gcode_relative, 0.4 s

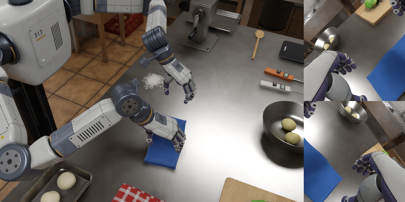R 625 -147 134, 1 0 -100, 91 41 1, 64, tips 15 7 124, 21 86 125, 4 86 125, -13 87 122, -28 88 109. L 593 70 133, 0 0 -100, -99 14 0, 64, tips 15 -7 125, 21 -86 125, 4 -86 125, -12 -86 122, -28 -88 109. Base. Camera 801 -682 844, -27 67 -69, 92 39 1

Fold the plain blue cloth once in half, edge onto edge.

T1 G91 G1 X-10.4 Y-4.0 Z13.4
T2 G91 G1 X-10.2 Y0.6 Z13.7 A0.0 B0.0 C0.0 S64.4
